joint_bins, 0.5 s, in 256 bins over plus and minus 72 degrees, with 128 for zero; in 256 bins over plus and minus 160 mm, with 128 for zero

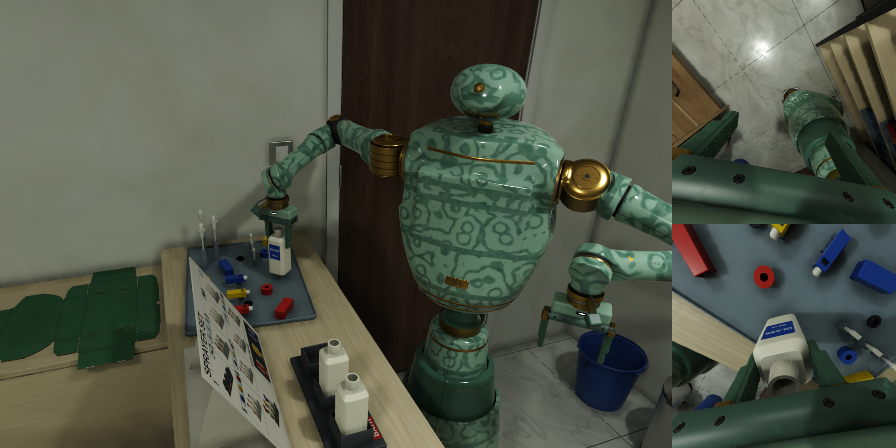R joints 92 134 -109 123 104 -85 15, 114 -560 982, 0 0 -100, 0 -100 0, 55. L joints 47 74 -62 144 103 -108 101, 269 282 991, 0 0 -100, 0 -100 0, 110. Torso joints 407. Base. Camera 1286 196 1694, -82 -39 -42, -44 90 1

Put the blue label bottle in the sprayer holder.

129 129 129 129 130 125 129 105 128 128 128 128 128 128 128 255 128 128 128 128
